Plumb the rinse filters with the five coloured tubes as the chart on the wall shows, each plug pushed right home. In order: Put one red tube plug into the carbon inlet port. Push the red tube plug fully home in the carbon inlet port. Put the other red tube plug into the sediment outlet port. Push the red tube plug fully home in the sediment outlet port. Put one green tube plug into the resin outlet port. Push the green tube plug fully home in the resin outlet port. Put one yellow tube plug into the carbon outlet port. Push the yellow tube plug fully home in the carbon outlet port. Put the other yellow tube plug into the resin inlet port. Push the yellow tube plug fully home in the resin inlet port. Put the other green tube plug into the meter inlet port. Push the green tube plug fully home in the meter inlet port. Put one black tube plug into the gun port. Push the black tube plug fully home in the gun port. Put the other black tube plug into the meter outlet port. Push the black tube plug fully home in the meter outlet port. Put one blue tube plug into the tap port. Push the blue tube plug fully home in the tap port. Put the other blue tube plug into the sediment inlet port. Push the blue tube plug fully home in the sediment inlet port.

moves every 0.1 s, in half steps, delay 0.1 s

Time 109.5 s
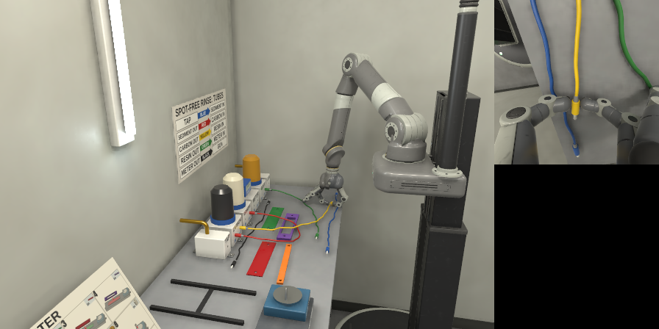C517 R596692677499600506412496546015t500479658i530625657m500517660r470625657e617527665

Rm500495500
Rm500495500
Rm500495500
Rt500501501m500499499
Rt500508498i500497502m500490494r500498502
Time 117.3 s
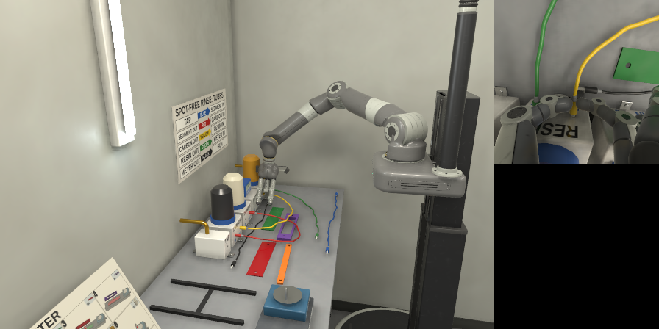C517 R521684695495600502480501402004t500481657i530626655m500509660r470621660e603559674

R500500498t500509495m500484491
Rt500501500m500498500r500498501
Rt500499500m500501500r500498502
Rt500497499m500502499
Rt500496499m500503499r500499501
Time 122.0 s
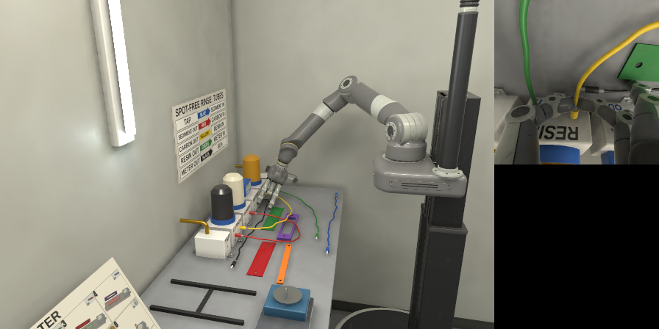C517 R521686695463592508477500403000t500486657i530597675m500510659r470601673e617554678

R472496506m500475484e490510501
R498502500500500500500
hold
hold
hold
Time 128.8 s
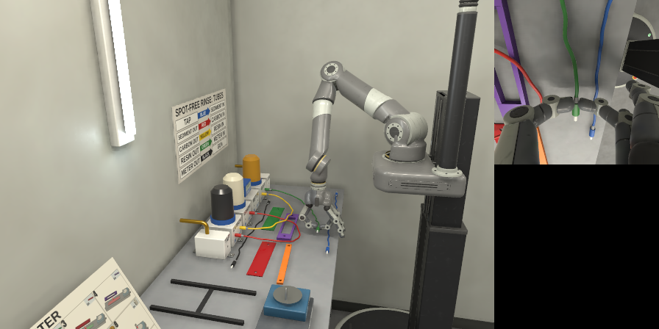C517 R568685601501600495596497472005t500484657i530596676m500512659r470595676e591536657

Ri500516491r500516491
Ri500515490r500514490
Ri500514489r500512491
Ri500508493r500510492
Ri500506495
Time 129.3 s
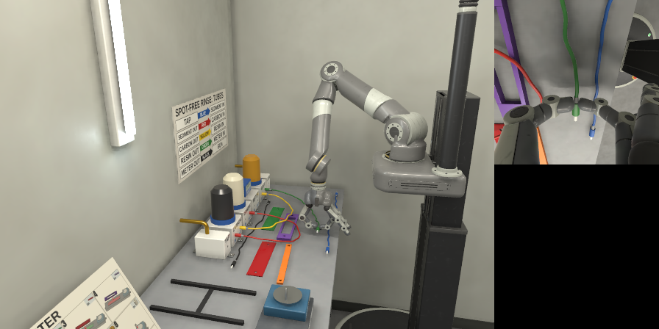C517 R568685601501600495596497472005t500484657i530620661m500512659r470618662e591536657

Ri500505495r500504497
hold
hold
R500468504500502500500e522474499
R497436510500508500500e548444495
R486416531498522502500e578428495
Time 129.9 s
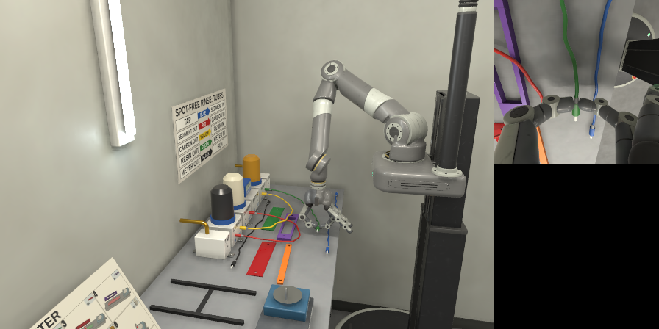C517 R568682601501600495596497471005t500484657i530624658m500512659r470626656e593534657

R471412552496538504500e598430500
R462422567496550504500e598446504
R459436571496556506500e583466507
R455446573496560506500e569478506
R451456575496560504500
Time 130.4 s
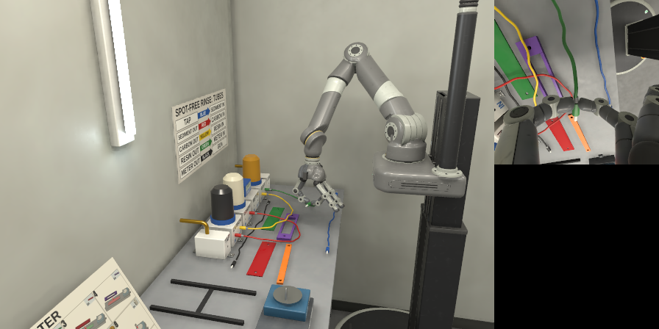C517 R560661614495600493579500438005t500484657i530624658m500512659r470625656e616518657

R449474576498558502500
R445494576500558502500
R439516572500558500500
R434530570500558498500
R432542571502558496500e441546518
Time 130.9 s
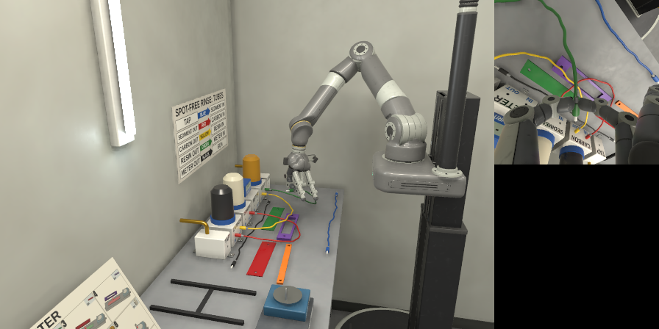C517 R545656634490599496533499406005t500484657i530624658m500512659r470625656e620518659

R430550571504558494500e435556516
R430562567504554494500
R434572560502548496500
R443580544502532498500
R456580527504514500500
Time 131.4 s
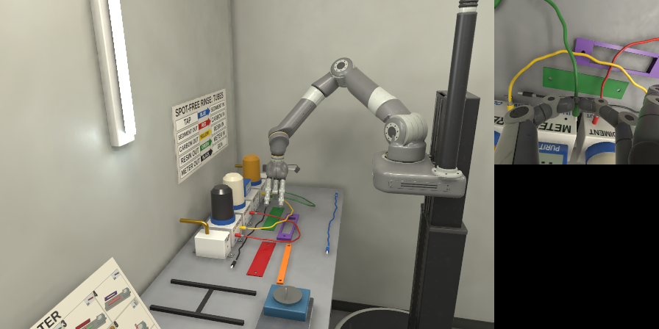C517 R526671653495600500481499402004t500484657i530624658m500512659r470625656e602536664

R463558514
R470530508
R482512505
hold
R498500500
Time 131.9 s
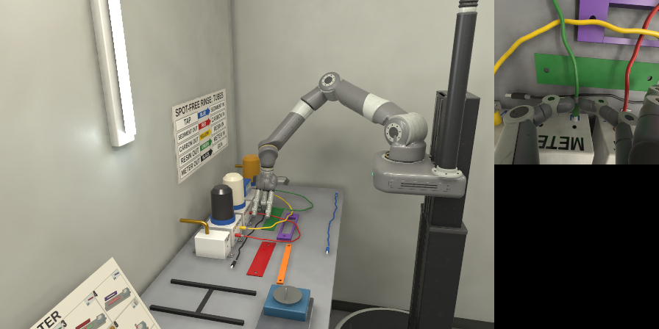C517 R517685658496600502474501403004t500484657i530624658m500512659r470625656e592548664

hold
hold
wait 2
R496500500
R492500501
R490500501
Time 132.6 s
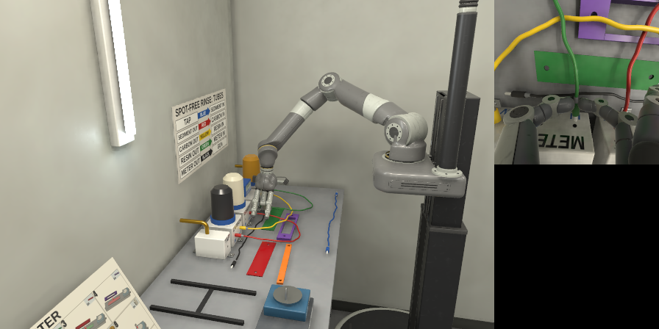C517 R516685658495600502475501403004t500484657i530624658m500512659r470625656e591548664

R490500503
R490500503e500512506
R492500503e500510506
R492500505e496506500
R490500503500500502500
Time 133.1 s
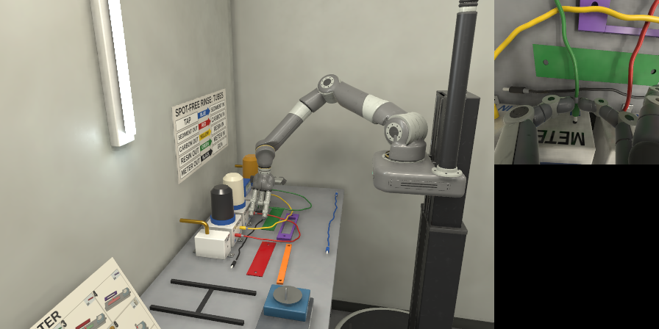C517 R513685659495600502475501403004t500484657i530624658m500512659r470625656e591550664

R488500503502500506500
R490498503503500514500
R490496501505500520500
R490494501505500518500
R492496499503500510500
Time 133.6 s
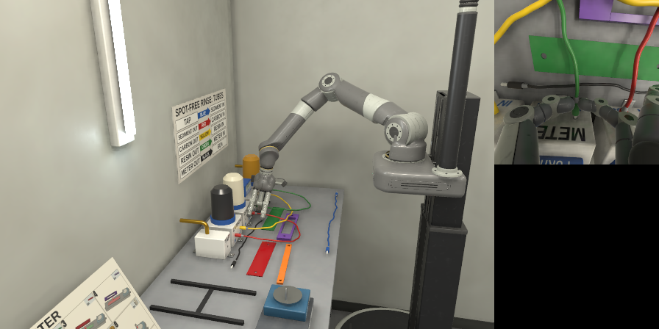C517 R511685659485599505474501403005t500484657i530624658m500512659r470625656e592549664

R494496500500500504500i500504496r500502498
R494496500r500503497
Rr500504495
Rt500509495i500502498m500485491r500502498
Rt500502499i500501500m500497499r500499501
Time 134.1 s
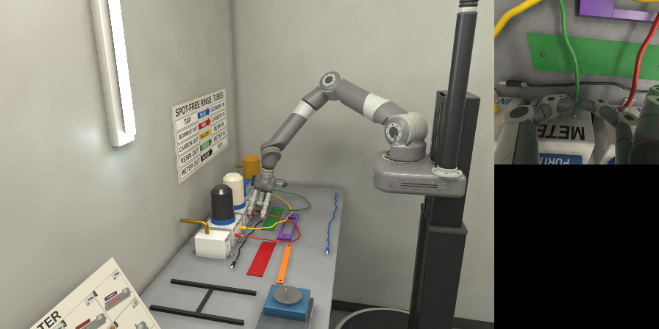C517 R511685659483598506475501403005t500484657i530625657m500512660r470626655e592547664

Rt500499500i500500501m500501500r500501500
Rt500497500m500502500r500499502
Rt500496500m500503500
Rt500495500m500505500
Rt500495500i500502498m500505500r500502498
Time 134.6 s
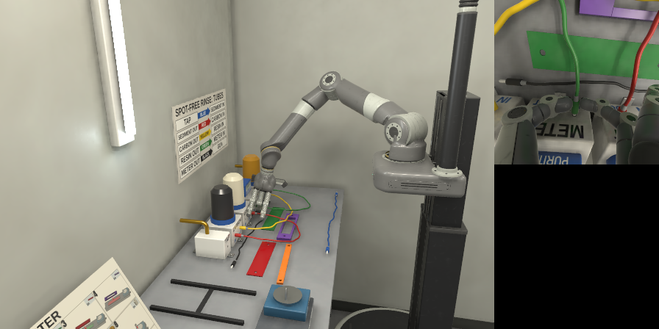C517 R510685659482598506476501403010t500481657i530623659m500515660r470626656e592547664

Rt500498500r500502498
hold
Ri500503497
R500500502502502504500
R506504500505502514500i500504496
R512508497505502522500r500501499
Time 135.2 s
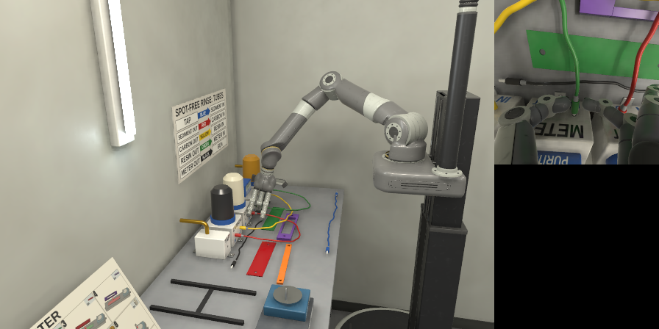C517 R510685659481598506476501403018t500478657i530622660m500519660r470625656e593547664

R514508495503500520500r500499500
R514506495503500518500
R512506493503500516500r500502498
Rr500503497
Rr500503497
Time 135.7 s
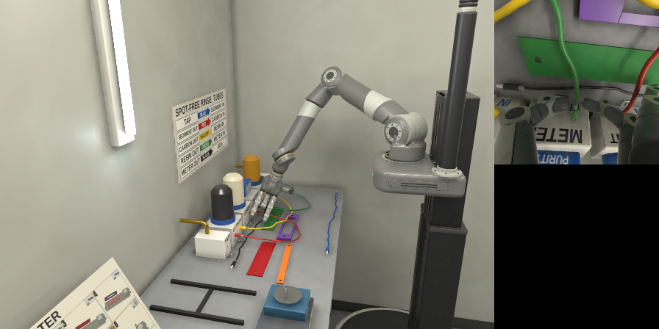C517 R513686658464593510476501403018t500478657i530622660m500520660r470621660e595542663

Rr500504496
Rr500503497
Rt500505500i500503497m500495500r500504496
hold
Rm500495500
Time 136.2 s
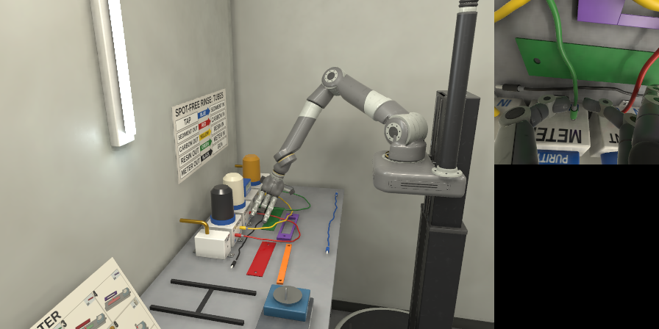C517 R513686658463592510476501403018t500478657i530622660m500519660r470620661e595542664

Rt500504500m500495500
Rm500495500
Rt500498500m500495500r500505495
Rm500495500
Rm500494500
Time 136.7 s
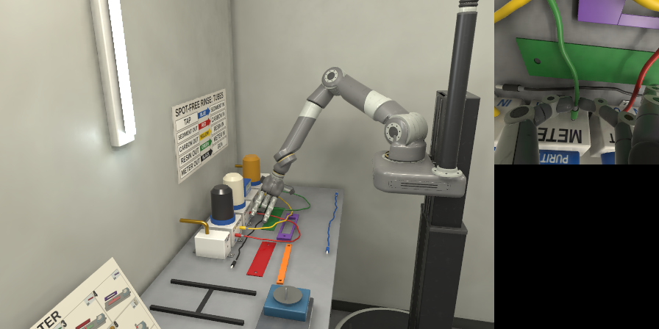C517 R513686658463592510476501403005t500483658i530621661m500511661r470619662e595542664

Rm500494499
R500498500t500501500m500498499
Rt500509496i500502498m500490493r500503497
R496496500t500512494i500497502m500485489r500499501
R492496501t500510496i500493505m500487492r500495504
